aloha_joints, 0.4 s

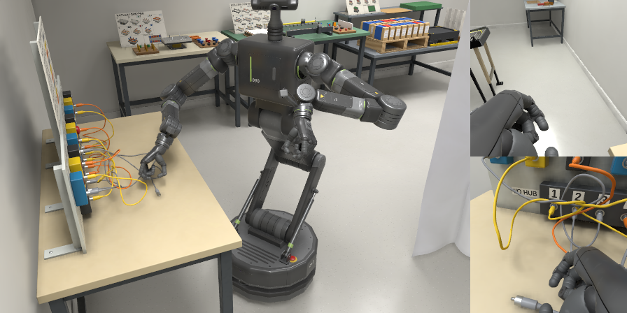R joints 44 38 -60 93 17 -54 102, 584 -164 45, 30 48 -83, 84 -54 0, 12, tips 17 28 106, 17 66 108, 7 44 74, -10 40 66, -21 39 60. L joints 40 71 -38 136 33 -94 126, 436 335 235, 51 -24 -83, -42 -91 -1, 12, tips 17 -28 106, 17 -66 108, 7 -44 74, -10 -40 66, -21 -39 60. Torso joints 328. Base. Camera 1466 894 880, -70 -53 -48, -60 80 -2
[0.698, 1.238, -0.659, 2.373, 0.568, -1.649, 2.198, 0.12, 0.017, -0.028, 0.106, 0.017, -0.066, 0.108, 0.007, -0.044, 0.074, -0.010, -0.040, 0.066, -0.021, -0.039, 0.060, 0.759, 0.668, -1.040, 1.616, 0.302, -0.941, 1.782, 0.13, 0.017, 0.028, 0.106, 0.017, 0.066, 0.108, 0.007, 0.044, 0.074, -0.010, 0.040, 0.066, -0.021, 0.039, 0.060, 0.328, 0.000, 0.000, 0.000]

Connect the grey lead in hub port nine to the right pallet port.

[0.697, 1.239, -0.659, 2.373, 0.568, -1.648, 2.198, 0.13, 0.017, -0.028, 0.106, 0.017, -0.066, 0.108, 0.007, -0.044, 0.074, -0.010, -0.040, 0.066, -0.021, -0.039, 0.060, 0.746, 0.650, -1.043, 1.583, 0.282, -0.919, 1.782, 0.13, 0.017, 0.028, 0.106, 0.017, 0.066, 0.108, 0.007, 0.044, 0.073, -0.010, 0.041, 0.065, -0.021, 0.039, 0.059, 0.328, 0.000, 0.000, 0.000]
